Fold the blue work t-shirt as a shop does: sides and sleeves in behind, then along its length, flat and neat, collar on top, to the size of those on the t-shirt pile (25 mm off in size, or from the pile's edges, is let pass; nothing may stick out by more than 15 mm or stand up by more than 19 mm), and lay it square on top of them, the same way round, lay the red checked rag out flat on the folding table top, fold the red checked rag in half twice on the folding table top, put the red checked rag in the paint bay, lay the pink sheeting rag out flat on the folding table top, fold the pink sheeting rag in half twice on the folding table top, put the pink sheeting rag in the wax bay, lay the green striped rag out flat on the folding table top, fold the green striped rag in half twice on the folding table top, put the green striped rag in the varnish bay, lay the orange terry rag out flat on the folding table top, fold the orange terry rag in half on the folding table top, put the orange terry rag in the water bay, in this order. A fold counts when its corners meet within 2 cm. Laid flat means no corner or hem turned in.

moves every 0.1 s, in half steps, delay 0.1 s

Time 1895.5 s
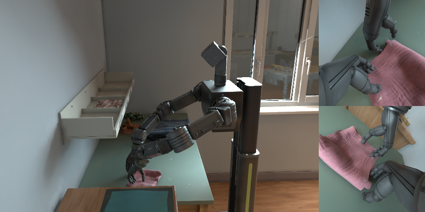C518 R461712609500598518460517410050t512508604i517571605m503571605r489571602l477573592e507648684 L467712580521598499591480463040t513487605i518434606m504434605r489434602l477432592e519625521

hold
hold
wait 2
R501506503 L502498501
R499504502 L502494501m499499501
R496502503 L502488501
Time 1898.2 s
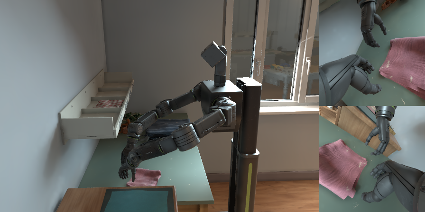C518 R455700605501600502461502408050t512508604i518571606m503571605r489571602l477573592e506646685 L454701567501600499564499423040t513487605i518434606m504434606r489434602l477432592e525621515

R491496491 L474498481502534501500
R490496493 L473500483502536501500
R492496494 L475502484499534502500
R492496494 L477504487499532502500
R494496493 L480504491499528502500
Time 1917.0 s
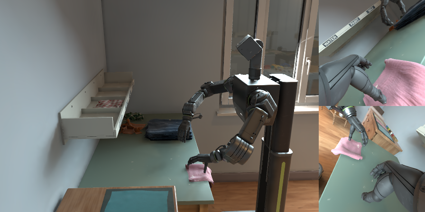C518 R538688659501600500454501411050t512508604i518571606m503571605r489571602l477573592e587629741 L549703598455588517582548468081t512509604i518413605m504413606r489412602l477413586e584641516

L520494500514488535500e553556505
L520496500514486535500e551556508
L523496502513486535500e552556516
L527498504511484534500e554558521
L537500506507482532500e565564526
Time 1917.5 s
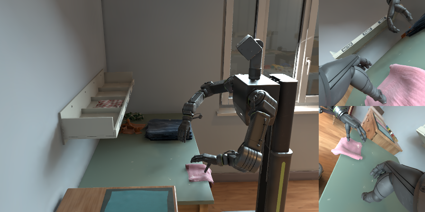C518 R538688659501600500454501411050t512508604i518571606m503571605r489571602l477573592e587629741 L551701599436574520571567479081t512509604i518413605m504413606r489412602l477413586e595652518

L548502507505478531500e590570529
L557506507505478527500e614570531
L564508505504478524500e628562533
L565508502502478519500e629550536
L565508502500478518500e625540540
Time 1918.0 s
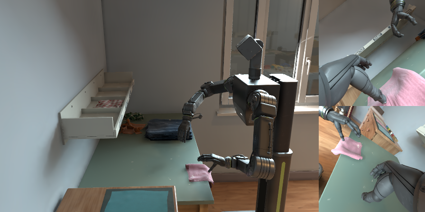C518 R538688659501600500454500411050t512508604i518571606m503571605r489571602l477573592e587629741 L562702600419558511558581493081t512509604i518413605m504413606r489412602l477413586e617665525

L566512500501480516500e623530544
L567516503501482516500e619524551
L561528502502484519500e610520558
L552538502502488519500e594516564
L537552502500492518500e572516564
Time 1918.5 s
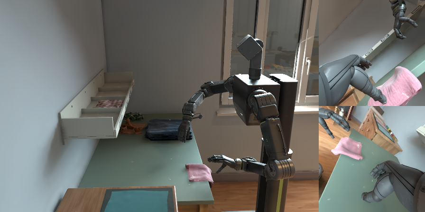C518 R538688659501600500454501411050t512508604i518571606m503571605r489571602l477573592e587629741 L574705600413549501549587500081t512509604i518413605m504413606r489412602l477413586e640670535

L522560501500496515500e550516563
L506564501500500515500e537520568
L493562501500500515500e527520574
L475550502500500513500e514520569
L458534500500500509500e501518555
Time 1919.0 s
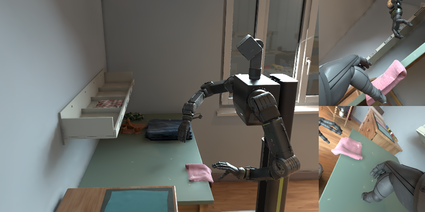C518 R538688659501600500454501411050t512508604i518571606m503571605r489571602l477573592e587629741 L576717600407537499537593501081t512509604i518413605m504413606r489412602l477413586e648674550

L445518501e492514540
L438506500e490510531
L443490500e491506514
L453474498e496502498
L468462498e503496488
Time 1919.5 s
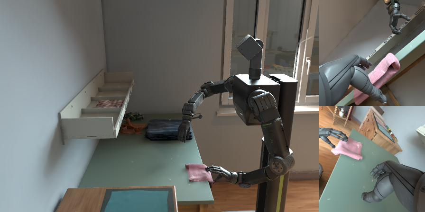C518 R538689659501600500454501411050t512508604i518571606m503571605r489571602l477573592e587629741 L564718601406535499535594501081t512509604i518413605m504413606r489412602l477413586e646677555

L482458496
L493462497
L499470497
hold
hold
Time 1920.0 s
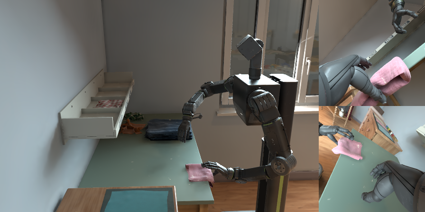C518 R538688659501600500454501411050t512508604i518571606m503571605r489571602l477573592e587629741 L561712600406535499535594501081t512509604i518413605m504413606r489412602l477413586e648675553

hold
L501498498
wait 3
L505502498t500493501i500506501m500504500r500505500l500504502
L507504499499502502500
L510504498t500494500i500506500m500504499r500505500
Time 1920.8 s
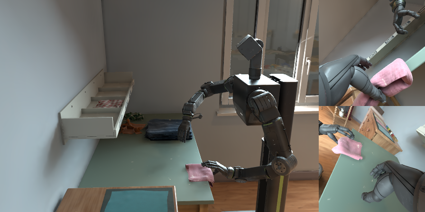C518 R538688659501600500454500411050t512508604i518571606m503571605r489571602l477573592e587629741 L561711600406535499535594501075t513504605i517417606m504416606r489416602l477416588e648675552

L510504498t500496500i500504500m500504500r500505500
L510504498t500496500i500504500m500505500r500505500
L510504498t500495500i500504500m500506500r500505500l500498499
L509504500t500495500i500504500m500505500r500505500l500497499
L507504499t500496500i500504500m500505500r500505500
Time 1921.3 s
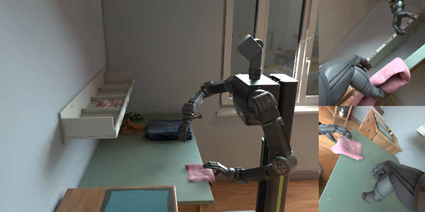C518 R538688659501600500454500411050t512508604i518571606m503571605r489571602l477573592e587629741 L563712600406534500534594500061t513497605i517424606m504423605r490423602l477415588e648675552

L507504499t500495500i500504500m500505500r500505500l500498499
L509504500i500504500m500505500r500505500
L509504500t500496500i500504500m500505500r500505500
L510504498t500496500i500504500m500505500r500505500
L510504498t500496500i500504500m500505500r500505500
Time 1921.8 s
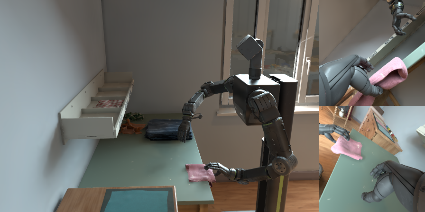C518 R538688659501600500454501411050t512508604i518571606m503571605r489571602l477573592e587629741 L564713600406534500534594500049t513492605i517430606m504430605r490431602l476414587e648675552

Lt500496500i500504500m500505500r500505500
L507502499t500496500i500505500m500505500r500505500
Lt500496500i500505500m500505500r500505500
Li500505500m500505500r500505500
Lt500497500i500506500m500505500r500505500
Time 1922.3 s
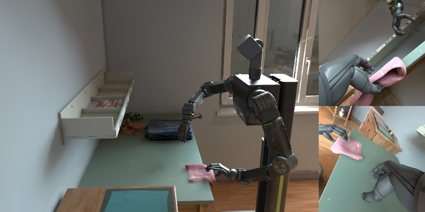C518 R538688659501600500454500411050t512508604i518571606m503571605r489571602l477573592e587629741 L565714600406534500534594500035t513486605i517438606m504439605r490439602l476414587e648675552

Lt500497500i500506500m500505500r500505500
Lt500496500i500506500m500505500r500505500
Lt500496500i500506500m500505500r500505500
Lt500496500i500506500m500505500r500505500
Lt500496500i500506500m500505500r500505500
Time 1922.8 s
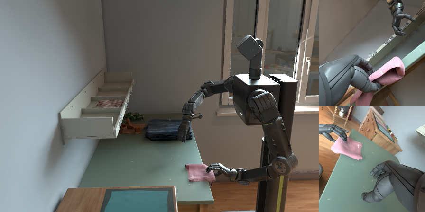C518 R538688659501600500454500411050t512508604i518571606m503571605r489571602l477573592e587629741 L565714600406534500534594500023t513482605i517446606m504445605r490446602l476414587e648675552

Lt500496500i500506500m500505500r500505500
Lt500496500i500506500m499505500r500505500
Lt500495500i500507500m499505500r500505500
Lt500495500i500507500m500505500r500505500
Lt500495500i500508499m500506500r500505500
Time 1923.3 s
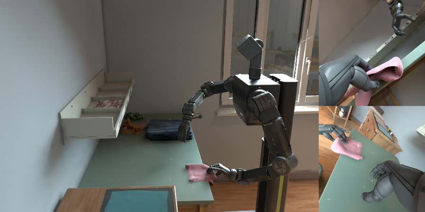C518 R538688659501600500454500411050t512508604i518571606m503571605r489571602l477573592e587629741 L565714600406534500534594500013t513478605i517453607m503452606r490453602l476414587e648675552

Lt500493499i500509497m500506499r500505500
Lt500499499m500506499r500506500
L500498500m500506500r500505500
L500492500500498500500t500496499i500501500m501500500r500504500
L498484499t501488497i499503499m500501499
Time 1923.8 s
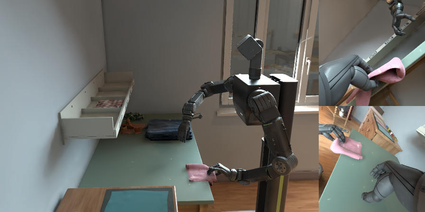C518 R538688659501600500454501411050t512508604i518571606m503571605r489571602l477573592e587629741 L565714600406534500534594500003t513475604i518460605m503460606r490460603l476414587e648675552

L496476498t502481494i499506497m501502497l500501500
L492466498t502481493i499508496
L487458499t502482494l500499500
L483452499i499509496
L480448500l500509504
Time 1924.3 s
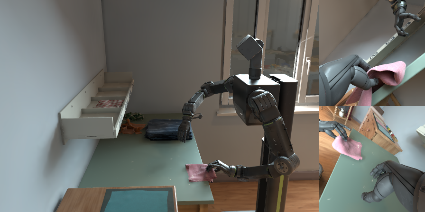C518 R538688659501600500454500411050t512508604i518571606m503571605r489571602l477573592e587629741 L563706600406535499535594500000t513471604i517458605m504458605r489461603l476413586e650674550

L478448499l500499500e510494493
L476450500i500510496
L474450499m500504498l501509503
L472450498l500501501
L473450496l500502501
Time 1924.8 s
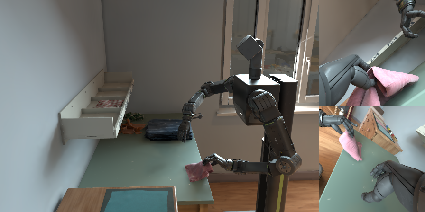C518 R538688659501600500454500411050t512508604i518571606m503571605r489571602l477573592e587629741 L558697600406535499535594500000t513471604i516458605m504458605r489461603l477423591e651673549

L475448497500500500500i500511496l500501500
L475448497l500501501
L474448499501500498500l500502501
L473448501501500498500t502482493m500505498r500501499l500501500
L472448498501500498500
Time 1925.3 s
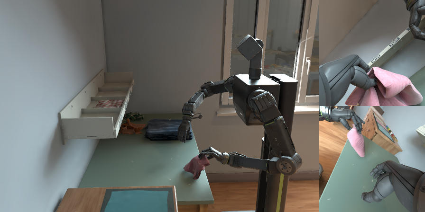C518 R538688659501600500454501411050t512508604i518571606m503571605r489571602l477573592e587629741 L551685600407536499536593501000t512471604i515459605m504459605r489461603l477424591e651672548

L472448498501500498500l500502501e506504516
L471450500501500498500l500502501
L473450501501500498500i501511496
L473450501l500501500
L473450501500500500500
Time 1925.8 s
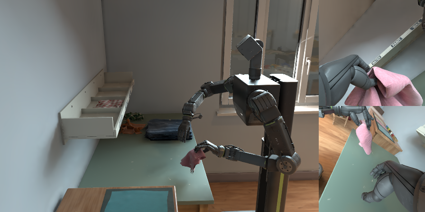C518 R538688659501600500454500411050t512508604i518571606m503571605r489571602l477573592e587629741 L545675600407538499538593501000t513471604i517459605m504459605r489461602l477427592e652674552

L473450501
L473452501
L471452500
L470452499
L470452499e479512526
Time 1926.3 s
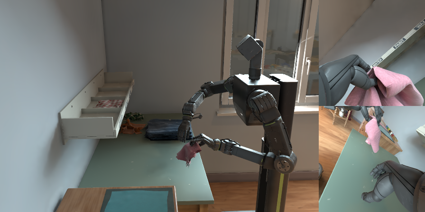C518 R538688659500600500454500411050t512508604i518571606m503571605r489571602l477573592e587629741 L539666600407538499538593501000t513471604i517459605m504459605r489461602l477428593e650676558

L470450497e470512512
L470452497e461512499
L471452495e457512498
L475458497e463512503
L479464497e471510506
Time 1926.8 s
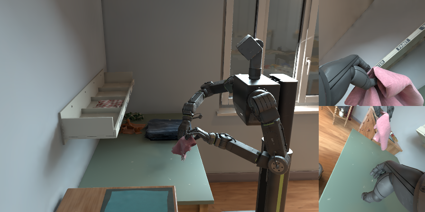C518 R538688659501600500454501411050t512508604i518571606m503571605r489571602l477573592e587629741 L532657600407538499538593501000t513471604i517459605m504459605r489461602l477428593e643678559

L485474500e473506501
L490482498e477504493
Le484502492
hold
hold
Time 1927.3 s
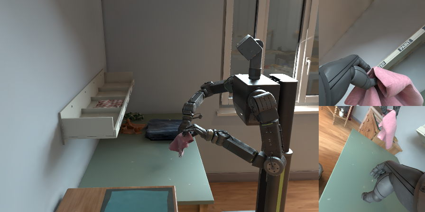C518 R538688659501600500454501411050t512508604i518571606m503571605r489571602l477573592e587629741 L530653600407538499538593501000t513471604i517459605m504459605r489461602l477427592e639679559

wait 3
R500490500497500501500
R502482501496498503500
R501466503493498506500
R499454502490496507500
R496440503486496507500
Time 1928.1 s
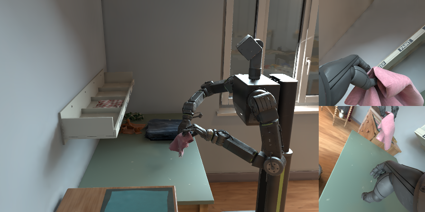C518 R538684660498600497455496411050t512508604i518571606m503571605r489571602l477573592e588627743 L530653600407537499537593501000t513471604i517459605m504459605r489461602l477427592e639679559

R494432504485494508500
R491426505482494509500
R488424503482492511500
R486424502481492509500
R484422501481492509500
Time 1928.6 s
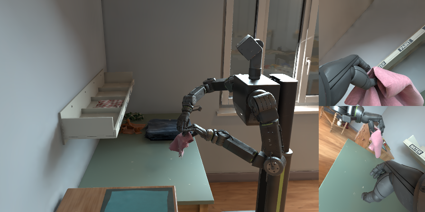C518 R536671660493599486460484410050t512508604i518571606m503571605r489571602l477573592e592622746 L530653600407537499537593501000t513471604i517459605m504459605r489461602l477427592e639679559

R480424500479492508500
R476428500478494510500
R471430495478494510500
R470432493478494510500
R469438490481494509500e488494497
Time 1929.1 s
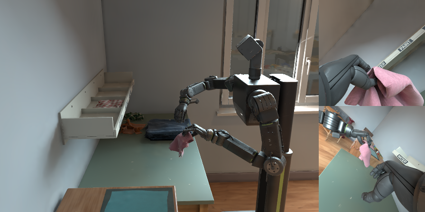C518 R530654660488594469466467412050t512508604i518571606m503571605r489571602l477573592e593619747 L530653600407537499537593501000t513471604i517459605m504459605r489461602l477427592e639679559

R472446489484494506500
R476458491487496505500
R483470494
R491482496494498504500
hold
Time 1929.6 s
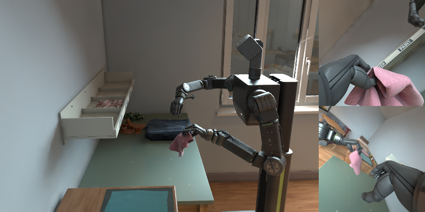C518 R525646658486591461470459414050t512508604i518571606m503571605r489571602l477573592e590619746 L530653600407537499537593501000t513471604i517459605m504459605r489461602l477427592e639679559

hold
R501498498500500500500
hold
hold
L500498500499502497500
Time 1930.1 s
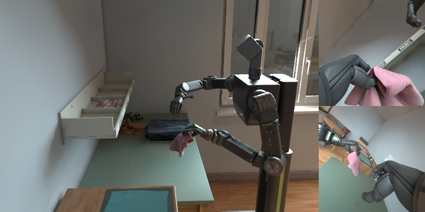C518 R525646658485591460471458414050t512508604i518571606m503571605r489571602l477573592e590619746 L530653600407538499538593501000t513471604i517459605m504459605r489461602l477427592e639679559

L498498499501502494500
L496498498499504488500
L495498497499506484500
L493498497499508479500
L490500498498510475500
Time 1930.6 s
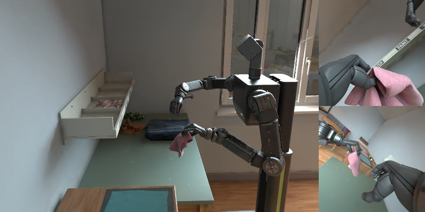C518 R525646658485591460471458414050t512508604i518571606m503571605r489571602l477573592e590619746 L529653600411545501545589499000t513471604i517459605m504459605r489461602l477427592e637679557

L490500498499510473500
L490500498497512472500
L490500498497510472500
L488500497496510471500
L487502499496508470500
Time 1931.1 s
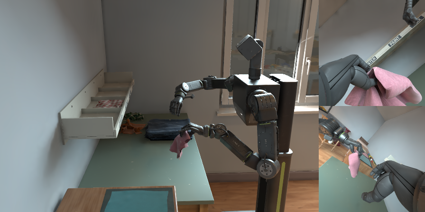C518 R525646658485591460471458414050t512508604i518571606m503571605r489571602l477573592e590619746 L526654600421562507561579494000t513471604i517459605m504459605r489461602l477427592e625678548

L487504499496508470500
L489504499498508471500
L487504499498508471500
L488502497496506470500
L487502499496506471500
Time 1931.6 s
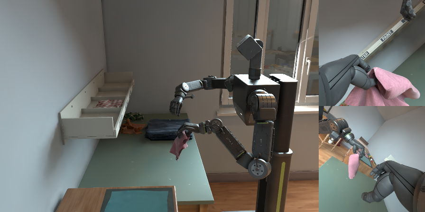C518 R525646658485591460471458414050t512508604i518571606m503571605r489571602l477573592e590619746 L523656600439578509577562489000t513471604i517459605m504459605r489461602l477427592e613676545

L487504499496506471500
L487506499496506471500
L487506499495504469500
L487504505496506471500e429472487
L488502512496508471500e380400407
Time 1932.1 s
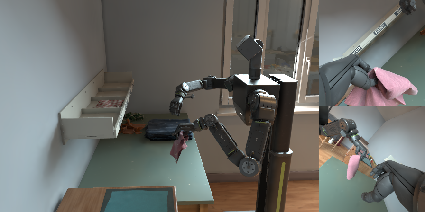C518 R525646658485591460471458414050t512508604i518571606m503571605r489571602l477573592e590619746 L521658600455589509587546484000t513471604i517459605m504459605r489461602l477427592e601673545

L489508506493506472500e350324353
L486514487492500470500e365310364
L487518476493496468500e406342414
L489512482495498469500e438390458
R504498500 L493508492495500473500e455422483
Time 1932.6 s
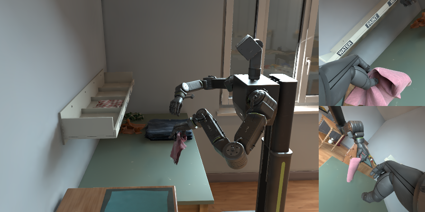C518 R525646658485591460471458414050t512508604i518571606m503571605r489571602l477573592e590619746 L519661600475597505595525481000t513471604i517459605m504459605r489461602l477427592e578644524

L495504497496500480500e468448494
L495502497498500486500
hold
hold
hold
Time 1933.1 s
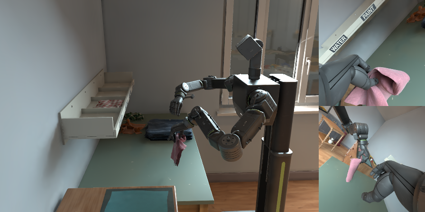C518 R525646658485591460471458414050t512508604i518571606m503571605r489571602l477573592e590619746 L518662600483599504597517480000t513471604i517459605m504459605r489461602l477427592e574637523

hold
hold
hold
hold
hold
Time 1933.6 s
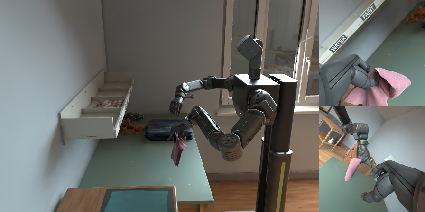C518 R525646658485591460471458414050t512508604i518571606m503571605r489571602l477573592e590619746 L518662600483599504597517480000t513471604i517459605m504459605r489461602l477427592e574637523

hold
hold
hold
hold
hold
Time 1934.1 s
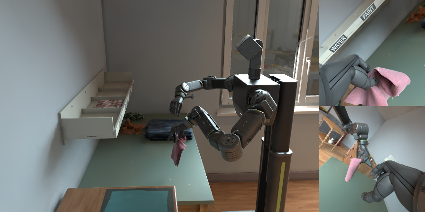C518 R525646658485591460471458414050t512508604i518571606m503571605r489571602l477573592e590619746 L518662600483599504597517480000t513471604i517459605m504459605r489461602l477427592e574637523

hold
hold
L499500497e496490498
L494500493e495484496
L488500488e495478491
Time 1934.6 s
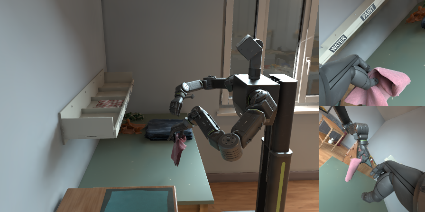C518 R525646658485591460471458414050t512508604i518571606m503571605r489571602l477573592e590619746 L517662599483599504597517480000t513471604i517459605m504459605r489461602l477427592e573636522

R501500498 L482502483e499478488
L474504479e501482489
R501502498501500498500 L470504475
R502504501503500499500 L468506474
R502504501 L466506473
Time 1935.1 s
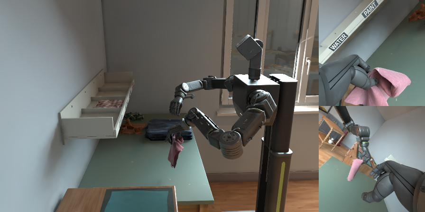C518 R524646658486591461470458414050t512508604i518571606m503571605r489571602l477573592e590619746 L512663595483599504597517480000t513471604i517459605m504459605r489461602l477427592e574632520

R502506501503500499500 L466508473499500502500
R502508501503500499500 L468510474
R502510501504500497500 L468514474
R502510501505500498500 L468516474
R500512500 L471520473501500503500
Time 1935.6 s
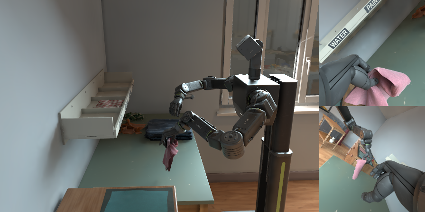C518 R524648658487592463470461413050t512508604i518571606m503571605r489571602l477573592e589620745 L504666590483598503596517480000t513471604i517459605m504459605r489461602l477427592e575632519

R500514500505500498500 L472522474
R502516501505500498500 L474526475500500504500
R502518501507500499500 L477528478
R502520501507500499500 L480530482500500504500
R501522503508500497500 L483532483
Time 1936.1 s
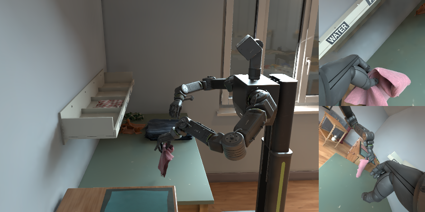C518 R524652659488594467469465412050t512508604i518571606m503571605r489571602l477573592e589620745 L498672585481598504596520480000t513471604i517459605m504459605r489461602l477427592e576634518

R501522503508500497500 L487536485500500504500
R501522503508500497500 L491538487501500507500
R503524504508500497500 L494540489502500510500
R502526505508500497500 L496542489502500510500
R502528505508500497500 L502542490501500512500
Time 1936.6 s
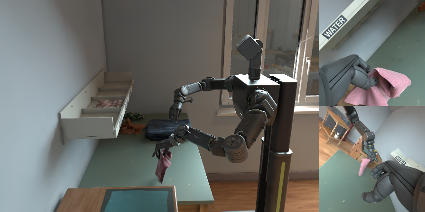C518 R524658660490596472469471410050t512508604i518571606m503571605r489571602l477573592e588621744 L496680582476597505595525480000t513471604i517459605m504459605r489461602l477427592e579637518

R501528507510500498500 L510540493503498512500
R502526505510500498500 L521534497502498514500
R504524506508502497500 L534526498504496515500
R504520506506500496500 L540520499502496514500
R502516505505500498500 L545516499503496512500
